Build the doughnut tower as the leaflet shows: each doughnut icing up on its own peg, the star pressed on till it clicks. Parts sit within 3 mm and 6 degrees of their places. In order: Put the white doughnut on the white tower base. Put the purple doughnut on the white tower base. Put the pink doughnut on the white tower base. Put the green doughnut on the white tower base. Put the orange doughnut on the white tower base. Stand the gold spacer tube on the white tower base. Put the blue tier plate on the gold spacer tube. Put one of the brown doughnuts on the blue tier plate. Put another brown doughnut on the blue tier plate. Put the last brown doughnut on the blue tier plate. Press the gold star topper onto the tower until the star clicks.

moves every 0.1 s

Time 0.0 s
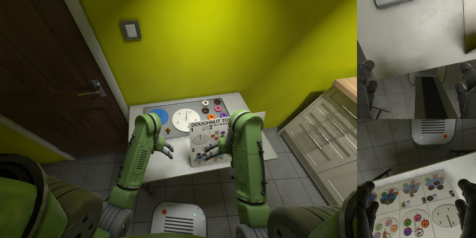C555 R548650306500600500400500509126t518426647i518574647m482574647r482426647e548615235 L471666317500600500600500491126t518574647i518426647m482426647r482574647e449624246

R500500499 L500500499
R500497499 L500497499
R500490499e500491500 L500490499e500491500
R500483499e500484500 L500483499e500484500
R500481499e500481500 L500481499e500481500
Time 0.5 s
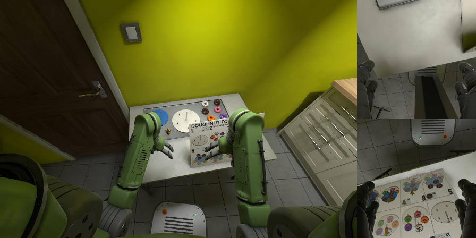C555 R548649306500600500400500509126t518426647i518574647m482574647r482426647e548615235 L471665317500600500600500491126t518574647i518426647m482426647r482574647e449625246

R499486499e500486500 L500486499e500485500
hold
hold
hold
hold
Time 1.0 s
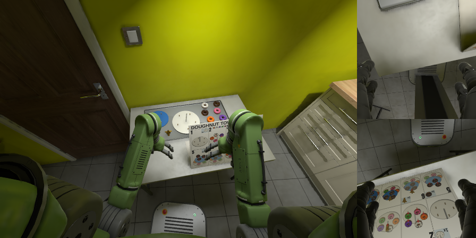C555 R548649306500600500400500509126t518426647i518574647m482574647r482426647e548614235 L471666317500600500600500491126t518574647i518426647m482426647r482574647e449624246

L499498501500497500500
L499497503500494500500
L498496505500491500500
L498495507500489500500
L497494508500486500500e502494507
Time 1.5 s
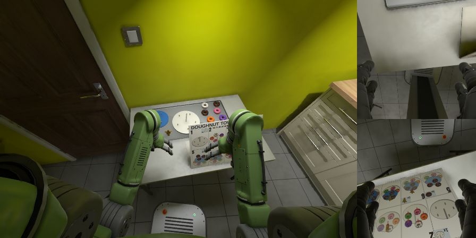C555 R548650306500600500400500509126t518426647i518574647m482574647r482426647e548614235 L471664320500600500600500505126t518574647i518426647m482426647r482574647e450623249

L497493510501483500500
L496492510501482500500
L497493510500482500500e502493509
L497492510500482500500
L497492510500482500500
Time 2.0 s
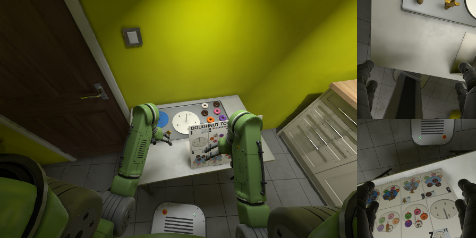C555 R548651306500600500400500509126t518426647i518574647m482574647r482426647e548615234 L469662325500600500593500537126t518574647i518426647m482426647r482574647e451621253

L497492510501483500500e502493509
L497491510501483500500
L497492510500482500500
L497492510500482500500
L497492510500482500500
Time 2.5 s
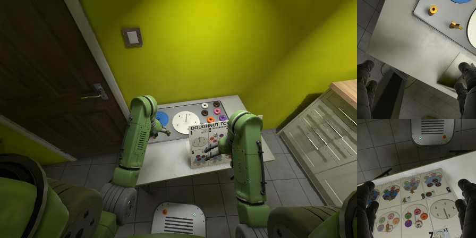C555 R548651306500600500400500509126t518426647i518574647m482574647r482426647e548615234 L468658331500600500577500564126t518574647i518426647m482426647r482574647e452619259

L496492510500482500500
L497492510500482500500
L497492510501482500500
L497492510501482500500
L496492509500482500500
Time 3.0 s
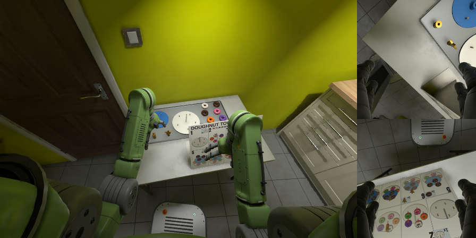C555 R548651306500600500400500509126t518426647i518574647m482574647r482426647e548615234 L466654337500600500552500586126t518574647i518426647m482426647r482574647e453617265

L496492509500483500500e501492510
L497492510500483500500
L497492510500483500500
L497492509501482500500
L497492509501482500500
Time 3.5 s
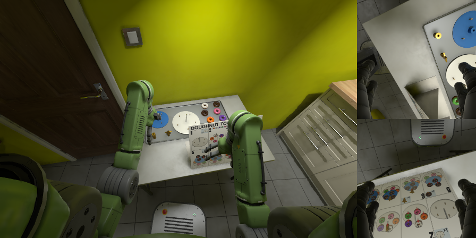C555 R548651306500600500400500509126t518426647i518574647m482574647r482426647e548615234 L465650342500600500522500598126t518574647i518426647m482426647r482574647e453615270

L496492509500482500500e500493510
L497492510500482500500
L497492509500483500500
L497493508500485500500e500493508
L497494507501487500500
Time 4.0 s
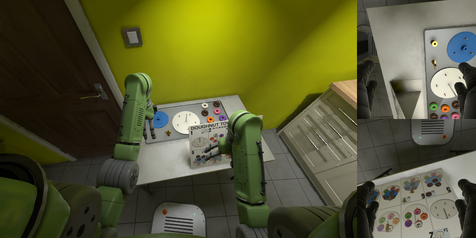C555 R548651306500600500400500509126t518426647i518574647m482574647r482426647e548615234 L463647347500600500492500600126t518574647i518426647m482426647r482574647e453611276

L498495505501490501500
L499496503500493500500
L499498501500496500500
hold
hold
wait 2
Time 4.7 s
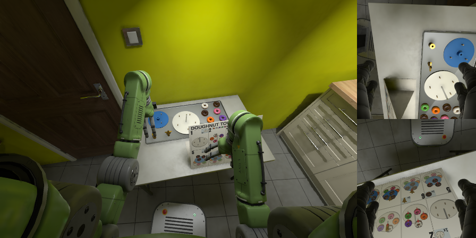C555 R548651306500600500400500509126t518426647i518574647m482574647r482426647e548615234 L462645349500600500483500598126t518574647i518426647m482426647r482574647e454610277

hold
L500499498
hold
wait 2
B503498497
B513494488
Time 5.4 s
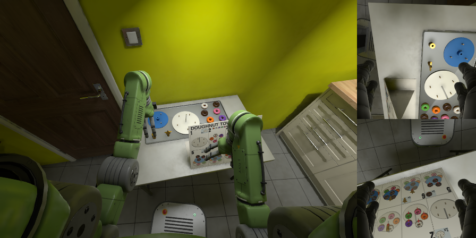C555 R548650306500600500400500509126t518426647i518574647m482574647r482426647e549615235 L463645349500600500483499599126t518574647i518426647m482426647r482574647e454610277

R501500500 B526488476
B538482466
B544478461
B545478460
B539481465
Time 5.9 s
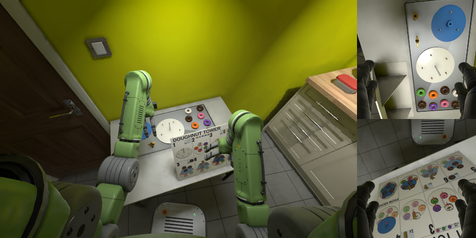C555 R548651306500600499400500509126t518426647i518574647m482574647r482426647e546615231 L462646348499600500483500599126t518574647i518426647m482426647r482574647e451610273

B528487474
B514493487
hold
L494497491
hold
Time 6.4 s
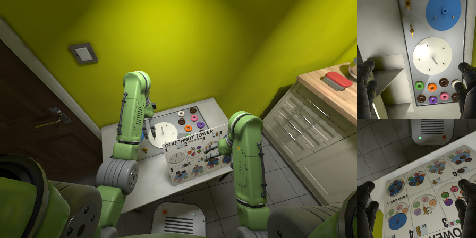C554 R548650306500600500400500509126t518426647i518574647m482574647r482426647e549615235 L462645348500600501483499598126t518574647i518426647m482426647r482574647e454610277

hold
hold
hold
hold
hold
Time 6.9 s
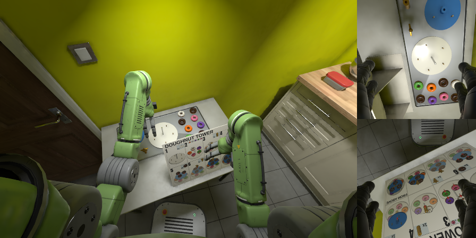C555 R548651306500600499400500509126t518426647i518574647m482574647r482426647e548615233 L462646348499600500483500599126t518574647i518426647m482426647r482574647e453610276

hold
hold
B502499498
B509496492
B519491483
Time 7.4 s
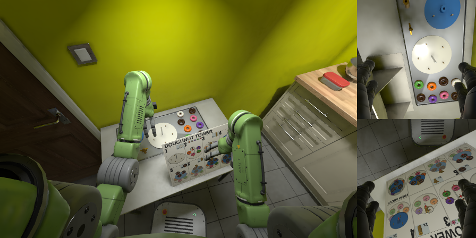C554 R548650307500600500400500509126t518426647i518574647m482574647r482426647e549615236 L463645350500600501483499599126t518574647i518426647m482426647r482574647e454611278

B530486474
B539481465
B547476458
B551474453
B553473452
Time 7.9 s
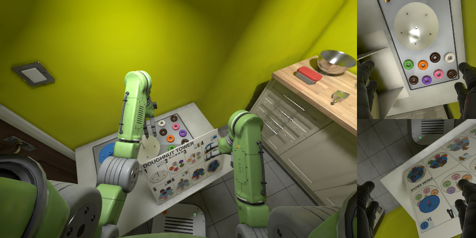C555 R548651306500600500400500509126t518426647i518574647m482574647r482426647e547615232 L463646349500600500483500599126t518574647i518426647m482426647r482574647e452610273

B551474453
B548476456
B542479462
B533484470
B523489479
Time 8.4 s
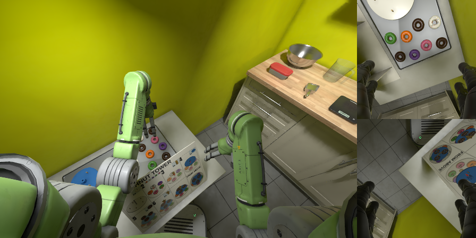C555 R547651305500600500400500509126t518426647i518574647m482574647r482426647e546615231 L462646348499600500483500598126t518574647i518426647m482426647r482574647e451610273

B512495489
hold
hold
hold
hold
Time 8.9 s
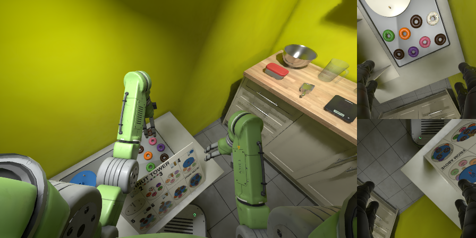C555 R548650306500600500400500509126t518426647i518574647m482574647r482426647e549615235 L463645349500600501483499598126t518574647i518426647m482426647r482574647e454610278

hold
hold
hold
hold
hold
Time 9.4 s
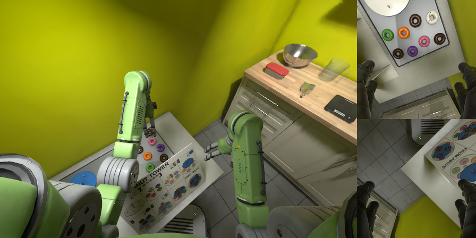C555 R548651306500600500400500509126t518426647i518574647m482574647r482426647e548615234 L462646349500600500483500599126t518574647i518426647m482426647r482574647e453610277

hold
hold
L499501500500499500500
L497503501499496501500
L494506502499492501500
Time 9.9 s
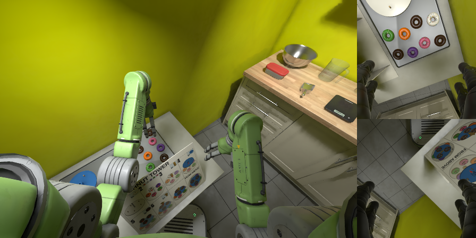C555 R548651306500600500400500509126t518426647i518574647m482574647r482426647e548615234 L462646349499600499479500598126t518574647i518426647m482426647r482574647e453611277

L490509502499489502500e498499502
L487512502498485502500
L484514502498481503500e497498503
L482517503499478503500e496498503
L481520505499476504500e496498503
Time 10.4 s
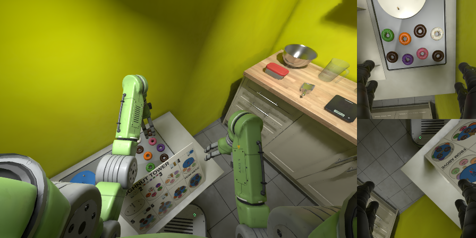C555 R548651306500600500400500509126t518426647i518574647m482574647r482426647e548615234 L454654351495600495449502586126t518574647i518426647m482426647r482574647e452610279

L480521506500473504500e495500505
L478523506501470504500e495500505
L478525506501468503500e494500504
L478526506502467503500e494500505
L479526505503467502500e494500504
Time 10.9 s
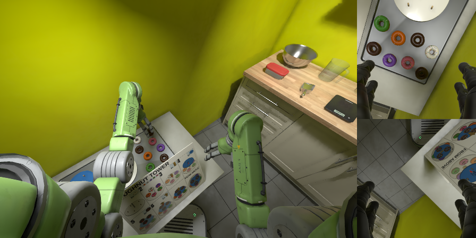C555 R548651306500600500400500509126t518426647i518574647m482574647r482426647e548615234 L443667355493599492412497547126t518574647i518426647m482426647r482574647e449610282

L480527505504466502500e493500504
L481527505504465501500e493500504
L483526505504466501500e493499504
L485525504504467500500e494499503
L486522504505468500500e494500503
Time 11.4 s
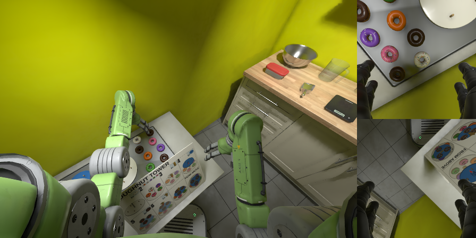C555 R548651306500600500400500509126t518426647i518574647m482574647r482426647e548615234 L434681358496600494401495487126t518574647i518426647m482426647r482574647e446609285

L488520503505470499500e494500502
L490518502504473499500e495500502
L492516501503477499500e496500502
L493513501503480499500e496500501
L495509500503484499500
